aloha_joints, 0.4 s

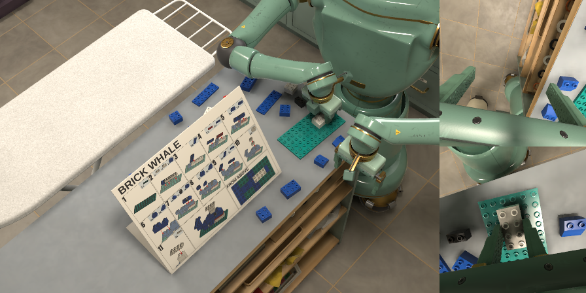R joints 92 16 -77 112 136 -125 -24, 390 -12 875, -17 4 -98, 28 96 -1, 30. L joints 112 35 -92 94 133 -113 85, 554 165 914, -1 1 -100, -20 -98 0, 110. Torso joints 200. Base. Camera 1298 337 2179, -42 -36 -83, -54 84 -8
[1.959, 0.610, -1.603, 1.646, 2.325, -1.969, 1.480, 1.00, 1.613, 0.288, -1.337, 1.962, 2.371, -2.179, -0.423, 0.28, 0.200, 0.000, 0.000, 0.000]

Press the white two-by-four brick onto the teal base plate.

[1.957, 0.609, -1.602, 1.641, 2.325, -1.970, 1.477, 1.00, 1.586, 0.287, -1.342, 1.956, 2.338, -2.175, -0.436, 0.19, 0.200, 0.000, 0.000, 0.000]
